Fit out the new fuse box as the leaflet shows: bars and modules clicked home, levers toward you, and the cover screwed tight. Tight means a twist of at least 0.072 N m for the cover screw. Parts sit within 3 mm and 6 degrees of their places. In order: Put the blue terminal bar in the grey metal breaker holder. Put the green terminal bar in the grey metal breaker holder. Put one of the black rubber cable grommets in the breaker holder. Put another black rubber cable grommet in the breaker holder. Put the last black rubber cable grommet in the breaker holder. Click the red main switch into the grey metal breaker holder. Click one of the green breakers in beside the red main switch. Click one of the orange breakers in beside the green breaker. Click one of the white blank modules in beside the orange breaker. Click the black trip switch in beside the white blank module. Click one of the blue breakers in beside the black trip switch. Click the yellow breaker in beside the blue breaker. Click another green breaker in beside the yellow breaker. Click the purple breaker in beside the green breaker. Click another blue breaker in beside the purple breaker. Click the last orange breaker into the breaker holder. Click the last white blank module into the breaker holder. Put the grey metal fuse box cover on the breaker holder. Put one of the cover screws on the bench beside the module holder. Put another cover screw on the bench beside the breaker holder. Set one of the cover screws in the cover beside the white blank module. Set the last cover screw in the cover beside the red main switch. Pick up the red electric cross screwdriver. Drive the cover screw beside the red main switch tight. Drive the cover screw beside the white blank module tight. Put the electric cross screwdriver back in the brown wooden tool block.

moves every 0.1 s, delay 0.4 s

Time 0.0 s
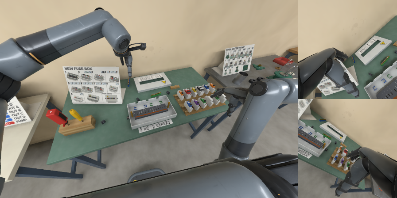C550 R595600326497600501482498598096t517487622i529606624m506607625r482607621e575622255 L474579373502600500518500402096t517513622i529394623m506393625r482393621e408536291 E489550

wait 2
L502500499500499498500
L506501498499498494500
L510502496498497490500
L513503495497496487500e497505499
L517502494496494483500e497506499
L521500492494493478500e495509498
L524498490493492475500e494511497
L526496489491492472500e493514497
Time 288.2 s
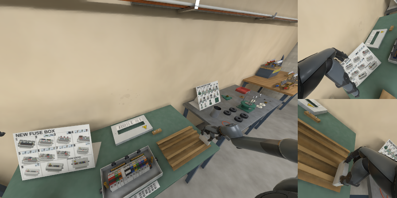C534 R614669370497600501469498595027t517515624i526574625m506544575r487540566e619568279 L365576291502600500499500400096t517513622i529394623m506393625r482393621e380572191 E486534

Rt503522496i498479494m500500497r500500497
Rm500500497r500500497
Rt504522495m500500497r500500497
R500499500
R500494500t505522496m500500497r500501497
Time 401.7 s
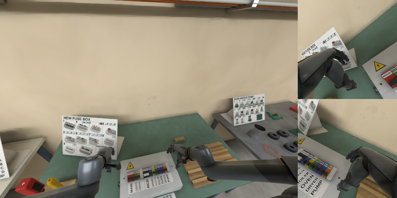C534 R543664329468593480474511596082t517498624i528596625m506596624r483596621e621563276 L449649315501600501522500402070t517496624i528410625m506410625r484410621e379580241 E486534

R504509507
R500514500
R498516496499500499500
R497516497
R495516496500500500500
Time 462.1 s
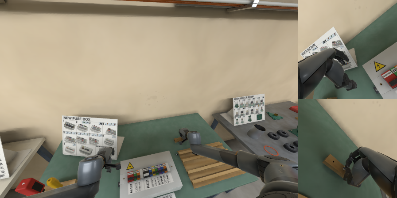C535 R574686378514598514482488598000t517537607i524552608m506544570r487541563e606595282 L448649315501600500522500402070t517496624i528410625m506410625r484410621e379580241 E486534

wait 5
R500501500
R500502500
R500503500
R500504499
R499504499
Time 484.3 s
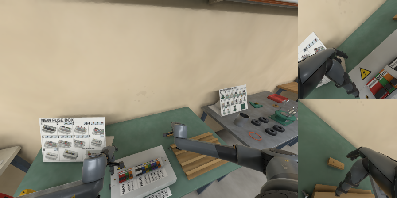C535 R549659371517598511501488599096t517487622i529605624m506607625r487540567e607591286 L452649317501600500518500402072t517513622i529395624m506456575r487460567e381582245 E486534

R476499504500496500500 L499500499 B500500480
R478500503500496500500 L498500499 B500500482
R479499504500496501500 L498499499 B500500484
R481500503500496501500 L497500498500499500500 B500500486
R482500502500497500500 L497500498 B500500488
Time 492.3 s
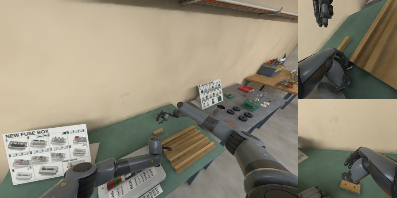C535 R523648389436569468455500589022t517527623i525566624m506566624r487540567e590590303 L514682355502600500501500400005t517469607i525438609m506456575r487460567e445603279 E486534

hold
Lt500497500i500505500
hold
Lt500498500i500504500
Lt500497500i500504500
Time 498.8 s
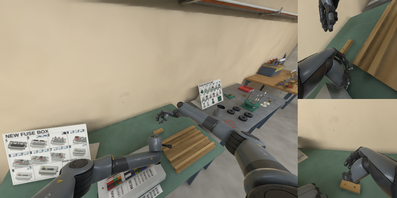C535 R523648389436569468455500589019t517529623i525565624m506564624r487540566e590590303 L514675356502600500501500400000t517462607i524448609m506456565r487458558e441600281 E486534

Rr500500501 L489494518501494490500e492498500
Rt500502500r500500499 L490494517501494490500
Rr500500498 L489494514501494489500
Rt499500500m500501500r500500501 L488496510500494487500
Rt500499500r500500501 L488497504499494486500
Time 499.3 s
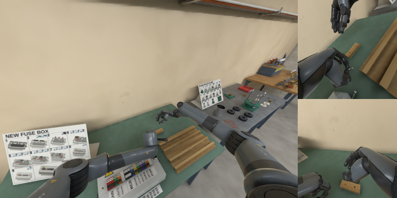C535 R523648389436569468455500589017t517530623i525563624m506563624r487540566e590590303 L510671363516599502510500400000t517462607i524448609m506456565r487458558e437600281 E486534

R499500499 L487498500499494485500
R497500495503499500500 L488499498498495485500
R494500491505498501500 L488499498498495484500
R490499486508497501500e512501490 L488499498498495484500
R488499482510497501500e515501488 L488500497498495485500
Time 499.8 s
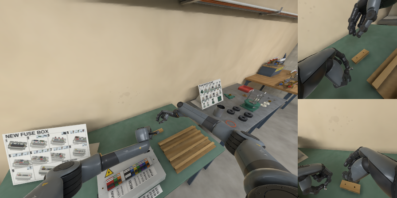C535 R523648389436569468455500589016t517531623i525563624m506563624r487540567e590590303 L504669369538592505521497402000t517462607i524448609m506456565r487458558e430602277 E486534

R488499481511497502500 L488499497499495485500
R489500482510497502500 L488499497498494484500e487506487
R488500482510497502500 L488500498498494484500e489505488
R487500482511496501500 L489500499498495485500
R488501481510496501500 L491501498499496487500
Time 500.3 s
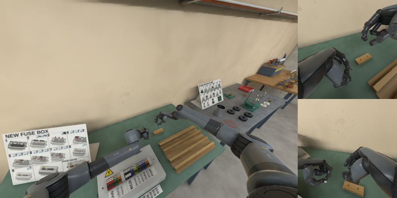C535 R519648383436572474451487586016t517530623i525563624m506563624r487540567e596591298 L499667368562578506527486405000t517462607i524448609m506456565r487458558e422607270 E486534

R488501482510497502500 L493500498499497490500
R488501482510497502500 L495500499499498494500
R488501483510497501500
R489504488506497501500
R490507493503498501500
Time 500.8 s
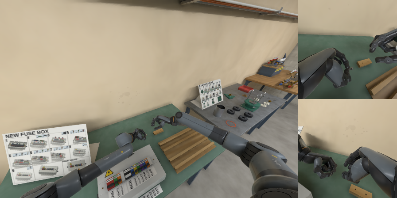C535 R513648374435575484446470579016t517530623i525563624m506563624r487540567e601594291 L494667367580560511531476408000t517462607i524448609m506456565r487458558e417609264 E486534

R491509497
R492509498
R493508499
R495506499
R498503500
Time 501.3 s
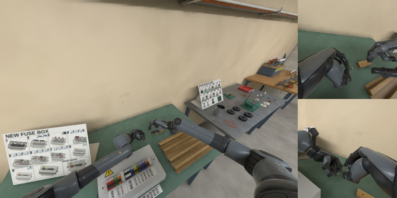C535 R507651368434575491444459572016t517530623i525563624m506563624r487540567e600598288 L493667367581557512531474409000t517462607i524448609m506456565r487458558e417609264 E486534

Lt500498499
hold
hold
R498502499
R496504499
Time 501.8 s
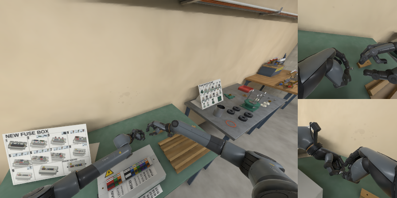C535 R504654367434575491444459572016t517530623i525563624m506563624r487540567e598600288 L493667367581557512531474409000t517462607i524448609m506456565r487458558e417609264 E486534

R494505499
R494505499
R494506498
R494506498
R494505499e497499504
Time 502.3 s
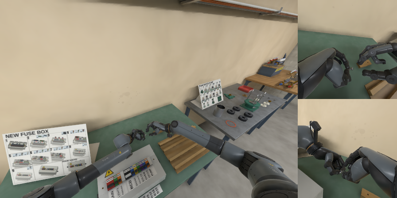C535 R503655367434575491444459572016t517530623i525563624m506563624r487540567e597601288 L493667367581557512531474409000t517462607i524449609m506456565r487458558e417609264 E486534

R495503499e498498504
R497502500e499500502
Re500501500
hold
hold
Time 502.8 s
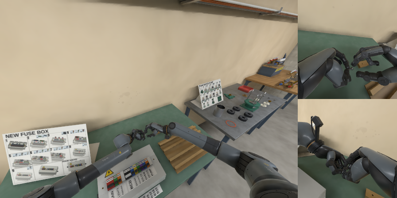C535 R500658367434575491444459572016t517530623i525563624m506563624r487540567e595602289 L493667367581557512531474409000t517462607i524449609m506456565r487458558e417609264 E486534

R500500500
R499502500
R498503499
R498503499
R499503500
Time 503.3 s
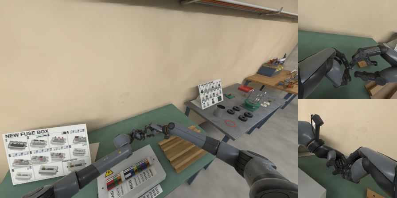C535 R499658367434575491444459572016t517530623i525563624m506563624r487540567e595602290 L493667367581557512531474409000t517462607i524449609m506456565r487458558e417609264 E486534

R499503500
R499502500
R498502499
hold
hold
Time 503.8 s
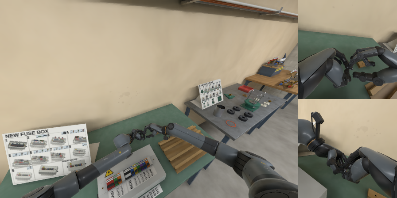C535 R498660366434575491444459572016t517530623i525563624m506563624r487540567e594603289 L493667367581557512531474409000t517462607i524449609m506456565r487458558e417609264 E486534

R500500500
hold
Rt500502500i500498500m500498500
Rt500504500i500496500m500496500
R499500499i500496500
Rt500504500i500495500m500496500
Rt500503500i500495500m500495500 Lt500499500i500503498m500500501
Rt500503500i500495500 Lt500498500
Rt500503500i500495500m500495500
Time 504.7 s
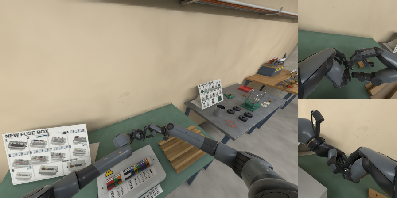C535 R498660366434575491444459572011t517533623i525560625m506561624r487540567e593603289 L493667367581557512531474409000t517462607i524449609m506456565r487458558e417609264 E486534

Rt500504500i500496500m500496500
Rt500501500i500499500m500500499 Lt501499500i500502498m500500501r500500501
Rt500504499i500498499m500499499r500500498 Lm500500502r500501502
Rt500504498i500499499r500500497
Rt500506498i500497499m500497499 Lm500500502
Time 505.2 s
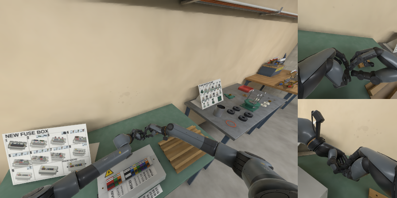C535 R498660366434575491444459572001t517537623i524554625m506555624r487540567e594603289 L493667367581557512531474409000t517462607i524449609m506456566r487458558e417609264 E486534

Rr500500497
Rt500504499r500500497
hold
Rr500501498
hold
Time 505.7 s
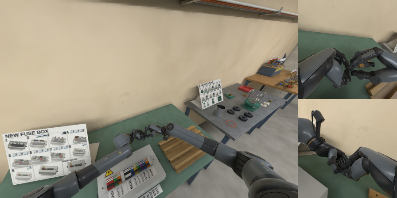C535 R498660366434575491444459572000t517538623i524553625m506555624r487540564e594603289 L493667367581557512531474409000t517463607i524448608m506456568r487459560e417609264 E486534

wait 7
Lt500499500i500501499
Lt500499500i500501500
Lt500501500i500499500
Lt500502500i500498500
Lt500503500i500497500
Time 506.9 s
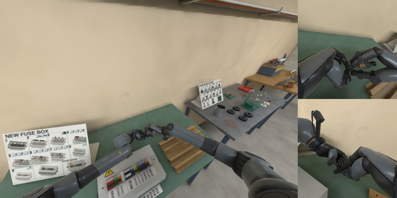C535 R498660366434575491444459572000t517538623i524552624m506555624r487541560e594603289 L493667367581557512531474409000t517463607i524448608m506456568r487459560e417609264 E486534

Lt500503500
Lt500501500i500498500
Lt500499500
hold
hold
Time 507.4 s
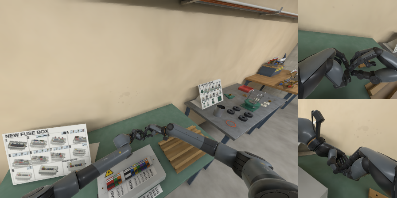C535 R498660366434575491444459572000t517538623i524552624m506555624r487541560e594603289 L493667367581557512531474409000t517465607i525446609m506456568r487459560e417609264 E486534

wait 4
Lt500504500i500494500m500500501r500500501
Lm500500504r500501504
Lm500500505r500501505
hold
Lm500500503r500500503
hold
hold
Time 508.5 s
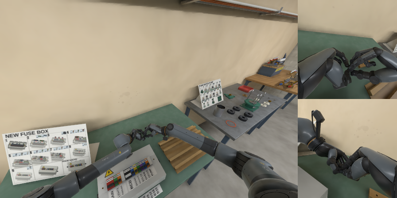C535 R498660366434575491444459572000t517538623i524552624m506555624r487541560e593603289 L493667367581557512531474409003t517467607i525440608m506456571r487460563e417609264 E486534

hold
L499502499
L498503499
L496505499
L495505499
L495506499
Rt501505499i500499500r500500499 L495506499
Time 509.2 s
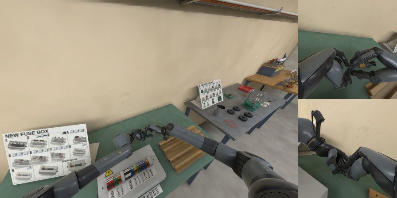C535 R498660366434575491444459572000t517538623i524552624m506555624r487541560e593603289 L493667367581557511531474409004t517468607i525439609m506456575r487460567e417609264 E486534

L496505500
L497504500
hold
hold
hold
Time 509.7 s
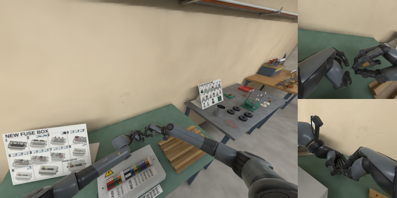C535 R498660366434575491444459572000t517538623i524552625m506555624r487541560e594603289 L490670366581557511531474409004t517468607i525439609m506456575r487460567e417610263 E486534

R502497500
R505494501
R507490501
R509488501
R511487500500500499500
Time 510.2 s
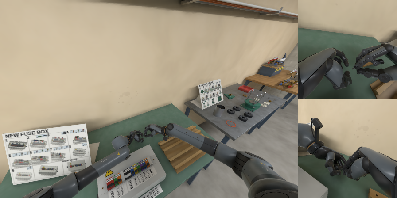C535 R498660366434575491444459572000t518538623i524553625m506555624r487541559e594603289 L490671366581557512531474409004t517468607i525439609m506456575r487460567e417610263 E486534

R512489499501499496500
R512491496502497492500 L500498499503501501500
R512492493503496487500 L500496497506503502500
R513493491503495484500 L501493495509505503500
R513493490504495484500 L501491495512506503500
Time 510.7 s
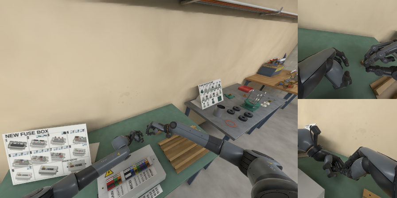C535 R503654366436577491442460572000t518539623i524553625m506555624r487541559e599598289 L490671366581557511531474409004t517468607i525439609m506456575r487460567e417610263 E486534

R513494490504495484500e510473504 L501491494514507504500
R512494490504495484500 L502490494514507504500
R512494491504495483500 L502490494514507504500
R512495490504495483500 L502491495514507504500
R512495490504495483500 L502491495514507504500
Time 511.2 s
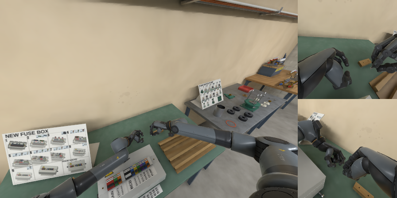C535 R511651362460591492428474564000t518539623i524553625m506555624r487541559e606582293 L490667364579559515523493403004t517468607i525439609m506456575r487460567e416613258 E486534

R512495489504495484500 L502490494514507503500
R508496485503495488500 L501490494514507503500
R504498480502495492500 L501490495514508504500
R498500474501494496500 L502491495514508504500
R495501470500494499500 L502490495514507504500
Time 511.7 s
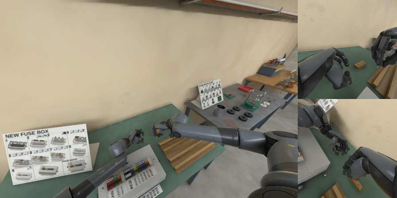C535 R518648357490599498417493555000t518539623i524553625m506555624r487541559e609576293 L491662361577561520510520402004t517468607i525439609m506456575r487460567e416617252 E486534

R493502468499494500500 L502491494514507504500
R493502468499494500500t499504499i500497499 L502491494513507503500
R493502469500494500500 L501493495510505503500
R493502471500495500500 L501496497507504502500
R493503475500496500500 L501498498504502501500
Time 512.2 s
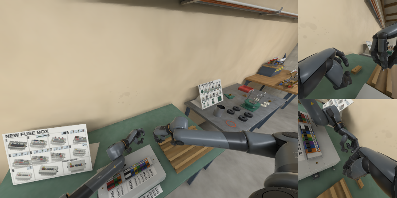C535 R517647343498600499411498546000t518539623i524553625m506555624r487541559e612574289 L492657359575561526494545411004t517468607i525439609m506456575r487460567e416619248 E486534

R493503480500497500500
R492504485 L500500500
R492505489
R492506490
R493506492
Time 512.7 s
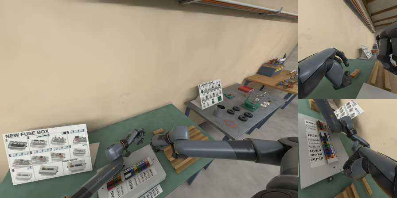C535 R514649329498600499408498539000t517538624i524552625m506555624r487541559e614576286 L493655357574561528487554417004t517468607i525439609m506456575r487460567e416619247 E486534

R496506495
R498507497
R499506498
R500505500
hold
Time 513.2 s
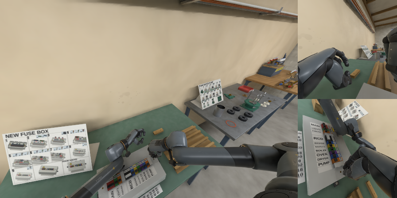C535 R510652324498600499408499539000t517538624i524552625m506555624r487541559e612581285 L493655357574561528487554417004t517468607i525439609m506456575r487460567e416619247 E486534

hold
hold
R500501499
R499502499
R499503499
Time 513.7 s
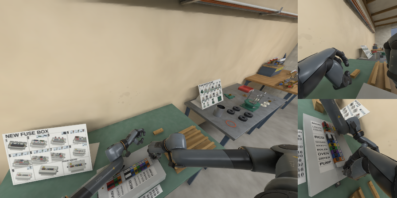C535 R510654324498600499408499539000t517538624i524552625m506555624r487541559e612582284 L493655357574561528487554417004t517468607i525439609m506456575r487460567e416619247 E486534

R500503500
hold
hold
hold
hold
R500501499
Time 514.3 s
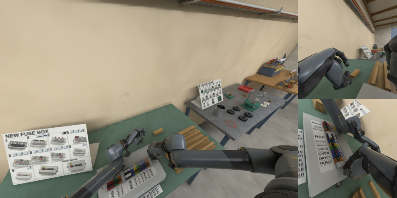C535 R510655324498600499408499539000t517538624i524552625m506555624r487541559e612583284 L493655357574561528487554417004t517468607i525439609m506456575r487460567e416619247 E486534

R500502499t501505498i500499499
R500502500
R500501500
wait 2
R500501500
hold
R500501500
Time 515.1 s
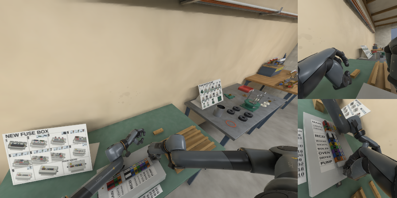C535 R510656324498600499408499539000t517539623i524552624m506555624r487541559e612584284 L493655357574561528487554417004t517468607i525439609m506456575r487460567e416619247 E486534

hold
hold
R500500501
hold
R500500500
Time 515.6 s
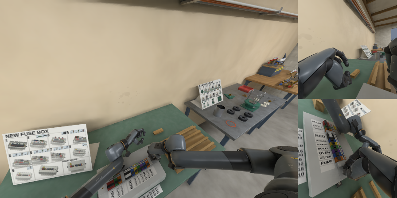C535 R510656324498600499408499539000t517539623i524552624m506555624r487541559e611584284 L493655357574561528487554417004t517468607i525439609m506456575r487460567e416619247 E486534

hold
R500501500
hold
R500501500
R500501500
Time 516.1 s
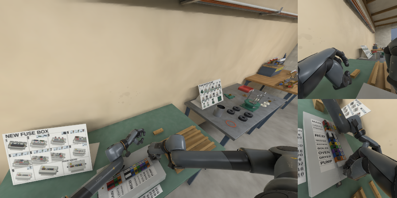C535 R510656324498600499408499539000t517539623i524552624m506555624r487541559e611584284 L493655357574561528487554417004t517468607i525439609m506456575r487460567e416619247 E486534

hold
hold
hold
R500501500
hold
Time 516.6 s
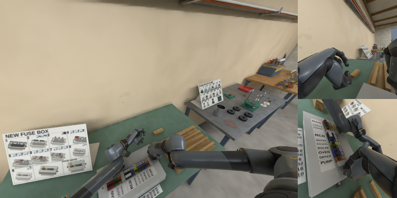C535 R510657324498600499408499539000t517539623i524552624m506555624r487541559e611584284 L493655357574561528487554417004t517468607i525439609m506456575r487460567e416619247 E486534

R500501499
R500501499
hold
hold
hold
R500500500t500502500i500499500m500498500
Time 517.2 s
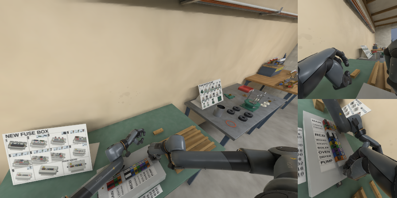C535 R510657324498600499408499539000t517539623i524552624m506555624r487541559e611585284 L493655357574561528487554417004t517468607i525439609m506456575r487460567e416619247 E486534

Rt500499500i500499500m500499500
Ri500501500m500501500
Rt500499500i500502500m500502500
Rt500498500i500503500m500503500
Rt500497500i500504500m500503500
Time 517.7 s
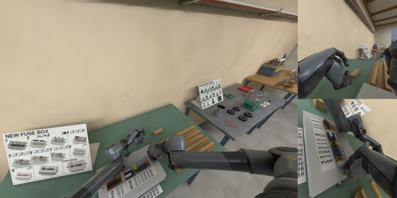C535 R510658324498600499408499539000t517538623i524553625m506555625r487541559e611585284 L493655357574561528487554417004t517468607i525439609m506456575r487460567e416619247 E486534

Rm500503500
Rt500499500i500505500r500500502
Ri500505500
Ri500505500
hold
